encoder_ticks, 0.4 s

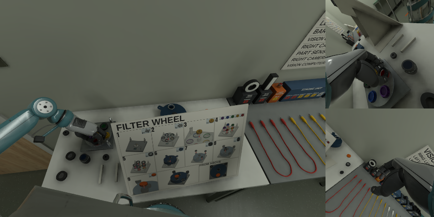R joints 41 56 5 99 70 -98 -12, 471 -438 343, 0 0 -100, 92 39 0, 34, tips 15 22 124, 24 71 125, 6 71 125. L joints 1 55 -10 97 89 -71 -76, 344 346 46, 0 0 -100, -18 98 0, 26, tips 15 -26 124, 24 -68 125, 6 -68 125. Torso joints 370. Base. Head 10 52. Camera 121 13 619, 60 11 -79, 18 -98 0
2512,2686,2099,3171,2850,929,1915,34,15,22,124,24,71,125,6,71,125,2063,2672,1937,3157,3062,1237,1183,26,15,-26,124,24,-68,125,6,-68,125,370,0,0,2048,2166,2641

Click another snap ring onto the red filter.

2512,2686,2099,3171,2850,929,1915,34,15,22,125,23,71,125,6,72,126,2066,2663,1930,3142,3056,1241,1171,12,18,-54,115,22,-55,121,6,-55,120,370,0,0,2048,2165,2641
